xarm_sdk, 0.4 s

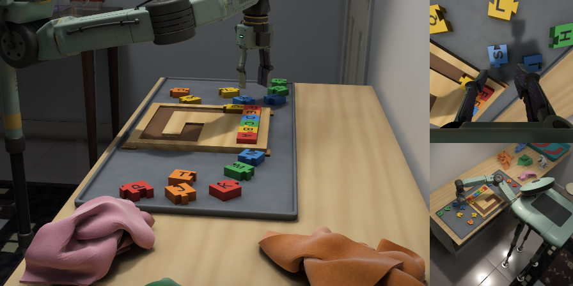R 734 245 80, -1 -1 -100, 81 59 -1, 54. Base. Camera 826 -1457 517, -11 93 -34, 99 12 1
arm.set_servo_cartesian([733.9, 245.1, 80.3, -179.3, -0.1, 126.3])
arm.set_gripper_position(385)
base.move(0.0, 0.0, 0.0)

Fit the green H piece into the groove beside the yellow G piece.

arm.set_servo_cartesian([775.1, 329.8, 74.5, -180.2, -0.2, 77.8])
base.move(-0.1, 0.0, 0.0)
